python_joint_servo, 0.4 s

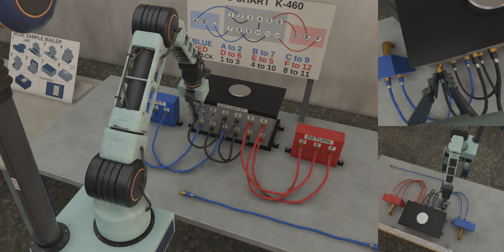R joints -3 40 1 95 -3 30 7, 632 31 974, 26 0 -97, -2 -100 0, 15. Torso joints 436. Base. Camera -428 -351 1782, 74 29 -61, 37 -93 0
arm.servo_j([-0.049, 0.696, 0.017, 1.653, -0.060, 0.531, 0.123])
arm.gripper.move(0.015)
torso.move(0.436)
base.move(0.000, 0.000, 0.000)

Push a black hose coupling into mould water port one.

arm.servo_j([-0.045, 0.699, 0.019, 1.637, -0.059, 0.545, 0.119])
arm.gripper.move(0.000)
